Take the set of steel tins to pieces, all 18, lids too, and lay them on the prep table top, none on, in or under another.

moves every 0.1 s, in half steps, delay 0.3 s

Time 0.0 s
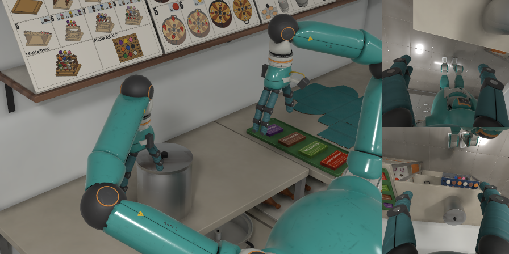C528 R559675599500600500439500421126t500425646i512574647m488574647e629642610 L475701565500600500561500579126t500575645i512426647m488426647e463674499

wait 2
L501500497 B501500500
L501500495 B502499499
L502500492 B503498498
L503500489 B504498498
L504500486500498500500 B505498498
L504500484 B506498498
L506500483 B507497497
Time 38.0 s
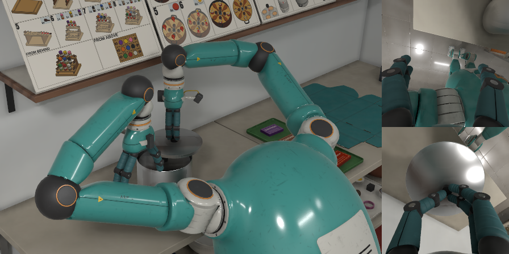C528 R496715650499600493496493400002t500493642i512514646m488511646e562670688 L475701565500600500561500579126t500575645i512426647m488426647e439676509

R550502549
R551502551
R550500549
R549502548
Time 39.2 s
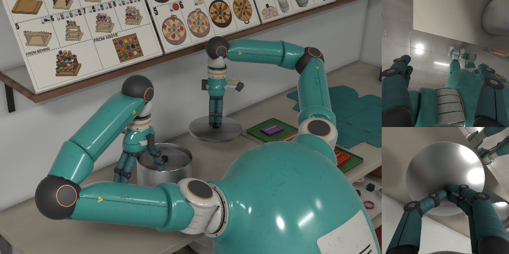C528 R527722682500600493496493400002t500493642i512514646m488511646e600678697 L475701565500600500561500579126t500575645i512426647m488426647e439676509

R521550543
R521550543
R521552543
R519550544
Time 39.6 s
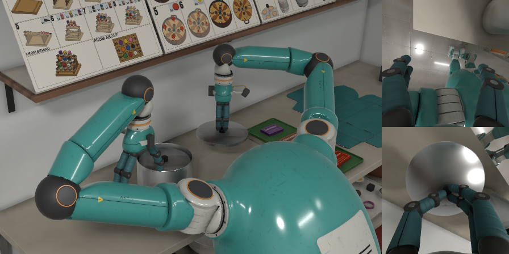C528 R532732692500600493496493400002t500493642i512514646m488511646e607683698 L475701565500600500561500579126t500575645i512426647m488426647e439676509

R516548546
R513544550e509508499
R507538556
R501532560
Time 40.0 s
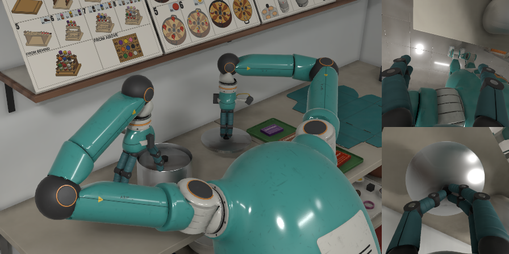C528 R537743702500600493495493400002t500493642i512514646m488511646e611687698 L475701565500600500561500579126t500575645i512426647m488426647e439676509

R494528561
R491526563
R485518565
R481514567
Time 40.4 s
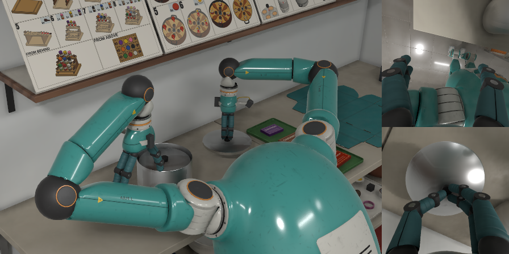C528 R537751715500600492496492400002t500493642i512514646m488511646e609689699 L475701565500600500561500579126t500575645i512426647m488426647e438676510

R480512565
R481512567
R481510567
R480512565
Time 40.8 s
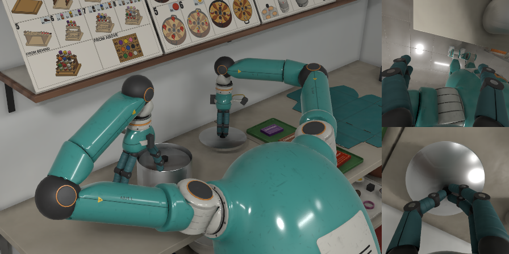C528 R533755729500600492496492400002t500493642i512514646m488511646e601693701 L475701565500600500561500579126t500575645i512426647m488426647e438676510

R483518554
R488524542
R494526525
R498524508
